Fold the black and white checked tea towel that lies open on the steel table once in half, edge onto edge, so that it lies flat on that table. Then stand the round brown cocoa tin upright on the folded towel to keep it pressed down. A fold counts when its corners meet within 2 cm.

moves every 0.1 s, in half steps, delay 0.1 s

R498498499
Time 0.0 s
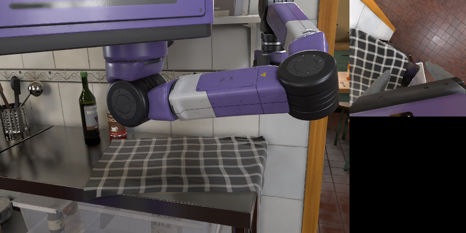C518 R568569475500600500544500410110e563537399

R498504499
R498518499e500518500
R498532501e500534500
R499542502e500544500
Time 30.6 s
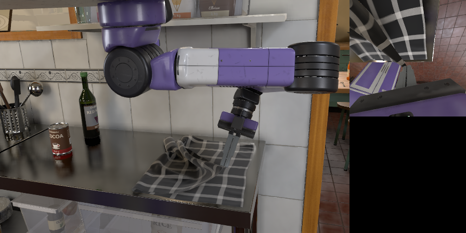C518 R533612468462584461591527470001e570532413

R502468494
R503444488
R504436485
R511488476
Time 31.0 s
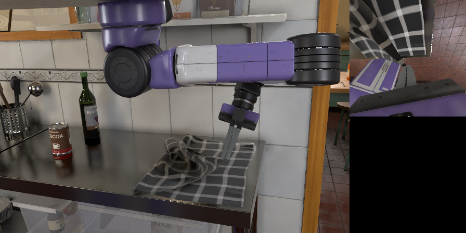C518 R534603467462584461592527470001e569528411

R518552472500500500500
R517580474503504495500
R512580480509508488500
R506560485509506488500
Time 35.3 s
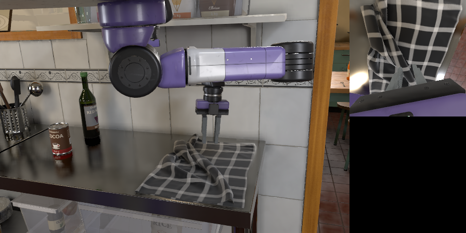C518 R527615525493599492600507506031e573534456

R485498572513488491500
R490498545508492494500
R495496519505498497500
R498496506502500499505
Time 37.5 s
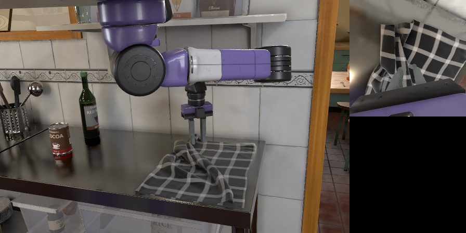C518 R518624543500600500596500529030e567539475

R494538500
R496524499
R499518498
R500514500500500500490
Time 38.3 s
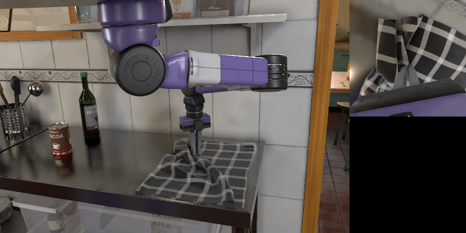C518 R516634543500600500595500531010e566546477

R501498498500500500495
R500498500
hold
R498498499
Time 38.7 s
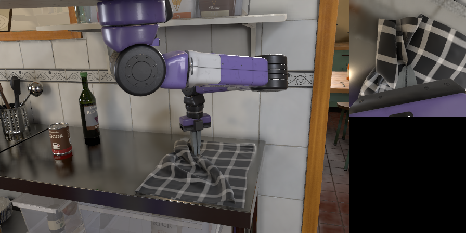C518 R516634543500600500595500531002e566546477

hold
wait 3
R501484496501502496500
R502470492500504492500
R505458489497504489500e499476510
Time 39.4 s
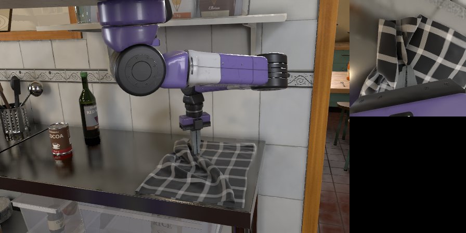C518 R517632543502600500595498530002e566545477

R508448486495506486500e499468512
R512446485496510482500
R517450482497512481500
R523450477500514477500
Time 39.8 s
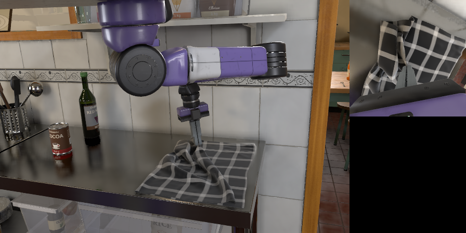C518 R519622540514599497596487524002e566537480

R528450474500514475500
R530450475500514475500
R527454478500514475500
R519466482501510482500
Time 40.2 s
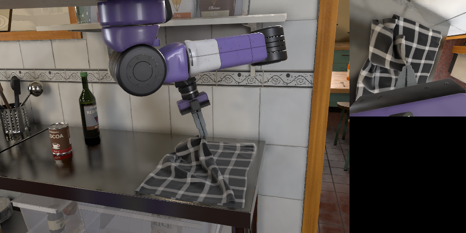C518 R525611535531595496594470513002e565527481

R513478489499506489500
R506488493500504494500
hold
hold
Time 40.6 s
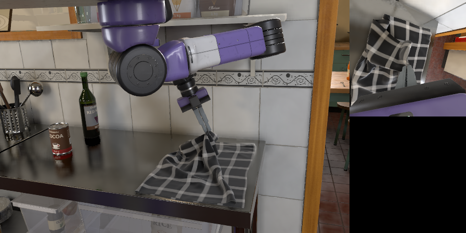C518 R527607533538592495592463509002e564522483

hold
hold
hold
hold
hold
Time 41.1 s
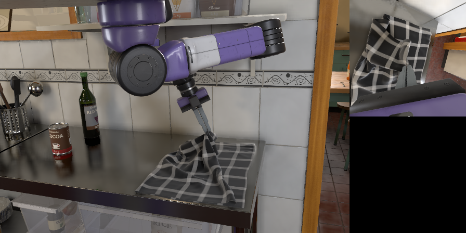C518 R527608533538592495592462509002e564522483

hold
hold
R492500500501496504500
R482504504502494509500
R469510506504490516500
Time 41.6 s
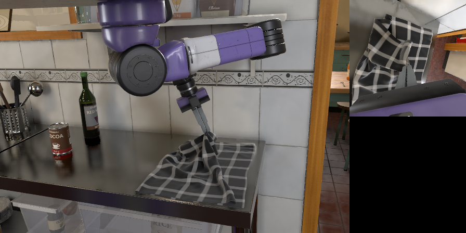C518 R526608534536593496593465511002e564523483

R454518508506486522500
R446528508506482524500
R442536507506480522500
R444544508507478521500e505554489
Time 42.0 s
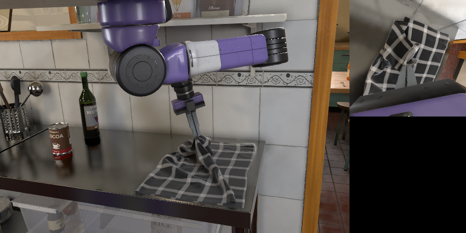C518 R518612535523597502595477519002e566528480

R448546507506478516500
R458548503505482512500
R466548501502486507500
R475540500501490504500
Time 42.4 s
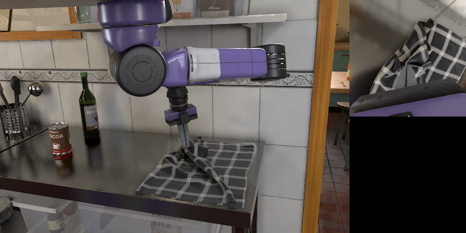C518 R506625537509599508593489535002e565539480

R482528499501494502500
R492512500502496501500
hold
R499498498
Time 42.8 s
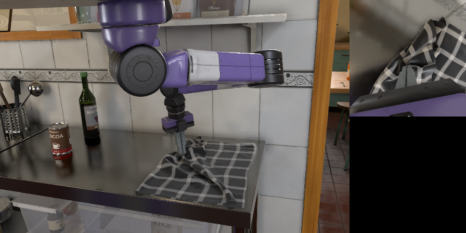C518 R502630537507599509592489539002e564543481

hold
R499498498499500502515
hold
R500500500500500500500
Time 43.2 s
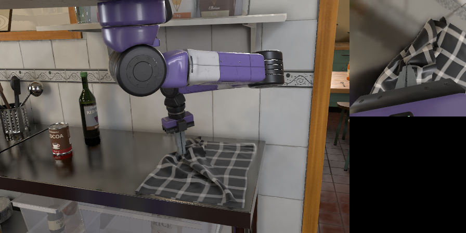C518 R502630537507599509592490539008e564544481

hold
hold
R500486500
R499468502
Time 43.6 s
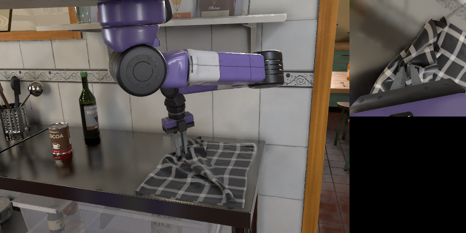C518 R502630537507599509592490539017e564544481

R499448510e498474508
R500438525500504500505e496472514
R502452546499516502500
R505470566501526504510
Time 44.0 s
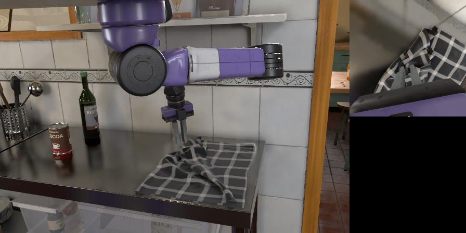C518 R502620542507599509593490536017e564539483

R507482581500530506500
R510488588500532506504
R510492586500532506500
R508492579501530504500
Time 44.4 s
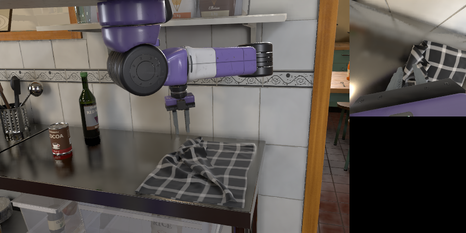C518 R505616560504600507599495513031e560538491

R507492558501522502500
R505494536501514502500
R502496517
R499496504502500501505
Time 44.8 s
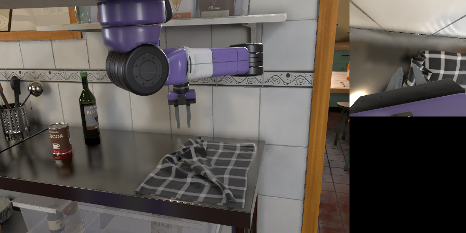C518 R506616572503600506600498498031e555538499

hold
hold
R499498498500500500497
hold
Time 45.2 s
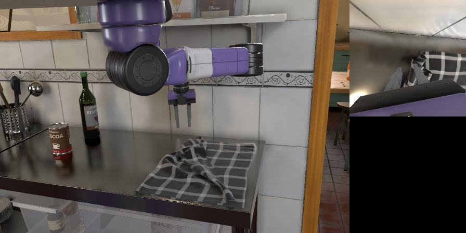C518 R506615572502600507600498499036e554538499

hold
hold
R503500497500506500500
R505506495498512499500
R509512496498518501500
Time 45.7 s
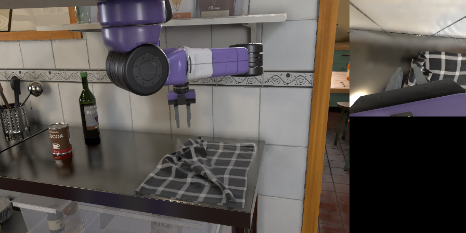C518 R506616572502600507600498497033e554539499

R513518497495526503496
R516520496495532505500
R511524497495532505500
R511538497496528501500e497532497
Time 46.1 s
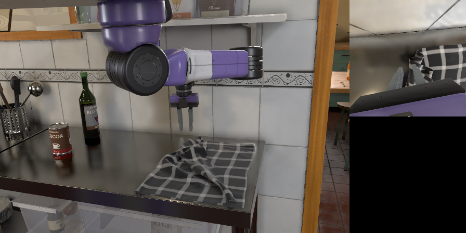C518 R509620571501600503598499478029e554541498

R509550498498522499500
R507544498500514500500
R502530499
R501520498
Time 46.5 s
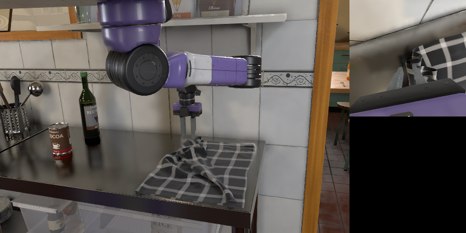C518 R511629571500600500593500462029e553548498

R501516498500500500490
R500508500
R500500500500500500481
hold
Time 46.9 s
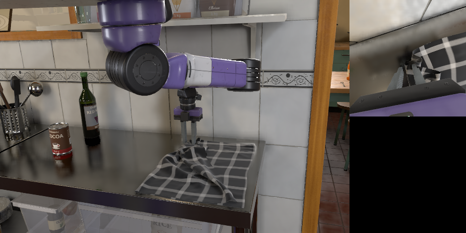C518 R511634571500600500592500461020e553550498

R501496498502500501495
R501498498502500501495
hold
hold
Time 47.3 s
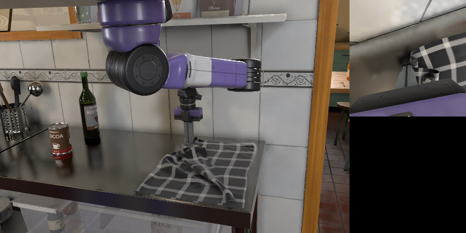C518 R511634571500600501592500461003e553550498

R500496500
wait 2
R499498498
R498498499
R490496506
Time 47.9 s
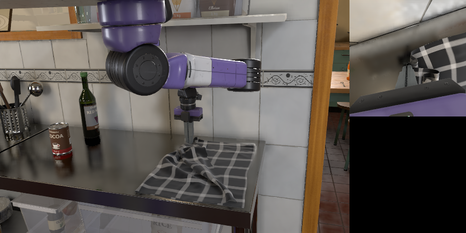C518 R511634571500600501592500461003e553550498

R480496513502498499500
R473494524505496497500
R467494529507496498500
R465494530507496498500
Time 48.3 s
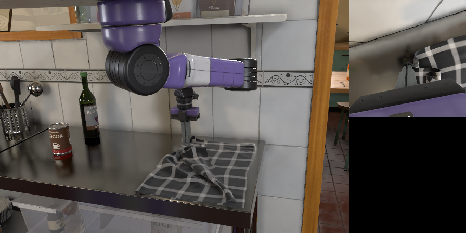C518 R507634575501600502593500463003e550550501

R466496528507496498500
R469498529507496498500
R472500528507496498500
R475500522507496498500
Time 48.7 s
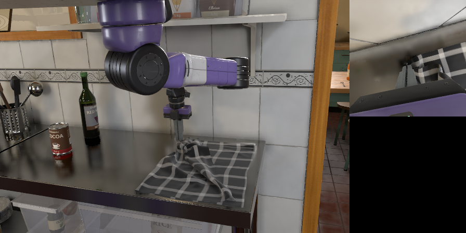C518 R500634582503600507594500465003e545550507

R481500518
R489498510502498499500
hold
hold
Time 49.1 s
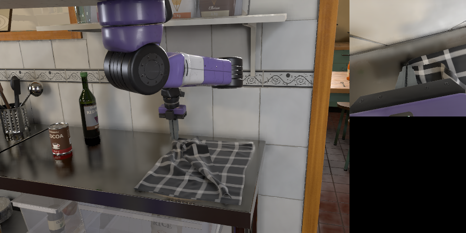C518 R496634586504599510595499467003e542550511

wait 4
R499498498500500500514
R499500498
hold
R498496499
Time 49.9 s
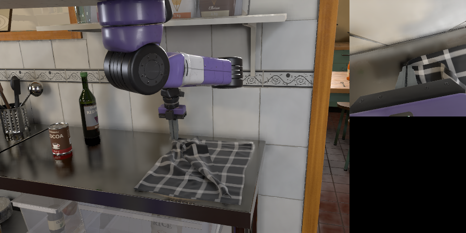C518 R496634586504599510595499468004e542550510

R496480499
R497462497
R502440492e512476495
R510426486
